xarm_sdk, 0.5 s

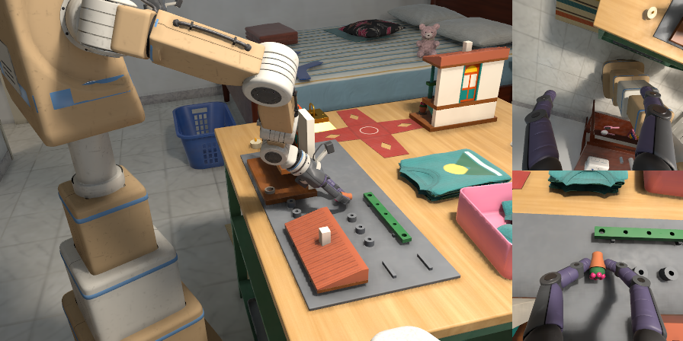R 498 -365 816, 66 -27 -71, -37 -93 0, 17, tips 0 -18 146, 0 16 146. L 358 309 1109, 0 0 -100, 0 -100 0, 126, tips 0 75 146, 0 -74 147. Base. Camera -228 -1121 1457, 47 75 -47, 82 -56 -7
right.set_servo_cartesian([497.9, -365.1, 815.8, 179.8, -45.1, -21.8])
right.set_gripper_position(116)
right.move_thumb(0.0, -17.6, 145.7)
right.move_index(0.0, 16.2, 146.3)
left.set_servo_cartesian([357.6, 308.6, 1109.0, 179.9, 0.1, 0.0])
left.set_gripper_position(850)
left.move_thumb(0.0, 74.6, 146.0)
left.move_index(0.0, -74.1, 146.5)
base.move(0.0, 0.0, 0.0)

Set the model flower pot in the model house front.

right.set_servo_cartesian([493.6, -376.4, 859.8, 187.4, -43.8, -32.6])
right.set_gripper_position(14)
right.move_thumb(0.0, -3.9, 141.0)
right.move_index(0.0, -2.9, 138.8)
left.set_servo_cartesian([357.5, 308.7, 1109.0, 180.0, 0.1, 0.0])
base.move(0.1, 0.2, 0.0)
